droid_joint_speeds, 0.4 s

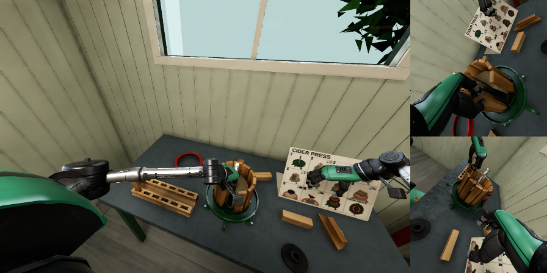R joints 55 32 -40 46 86 -84 -83, 563 -266 271, 0 0 -100, 13 99 0, 65, tips 15 6 124, 21 87 126, 4 87 126, -13 87 122, -27 89 109. L joints 44 46 -70 116 24 -66 40, 440 92 256, 10 16 -98, -88 47 -1, 9, tips 15 -34 124, 23 -58 125, 6 -57 126, -10 -43 56, -22 -42 51. Torso joints 435. Base. Camera 82 35 771, 75 32 -58, 39 -92 0

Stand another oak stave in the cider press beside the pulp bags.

[0.00, 0.00, 0.00, 0.00, 0.00, 0.00, 0.00, 0.33, 0.000, 0.000, 0.000, 0.000, 0.000, 0.000, 0.000, 0.000, 0.000, 0.000, 0.000, 0.000, 0.000, 0.000, 0.000, -0.04, -0.02, -0.02, -0.05, -0.08, 0.04, 0.02, 1.00, 0.000, 0.000, 0.000, 0.000, 0.000, 0.000, 0.000, 0.000, 0.000, 0.000, 0.000, 0.000, 0.000, 0.000, 0.000, 0.000, 0.000, 0.000, 0.000]
